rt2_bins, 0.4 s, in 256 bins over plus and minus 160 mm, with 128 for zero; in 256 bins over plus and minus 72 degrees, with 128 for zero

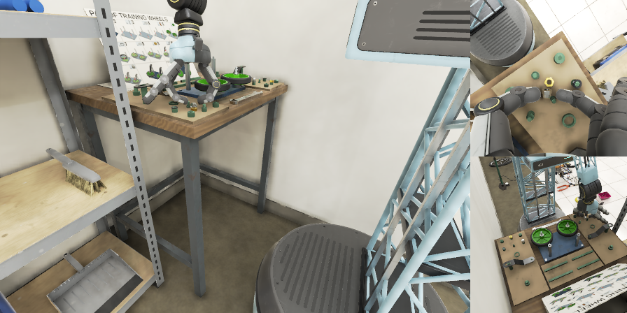R 559 74 826, -20 25 -95, 65 75 6, 26, tips 0 -26 158, 30 124 158, 0 23 160, -30 123 159. Base. Camera 146 586 1012, 40 -78 -49, -88 -48 3

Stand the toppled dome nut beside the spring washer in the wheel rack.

0 128 128 123 128 128 128 212 128 128 128 128 128 128 128 128 128 128 128 128 128 128 128
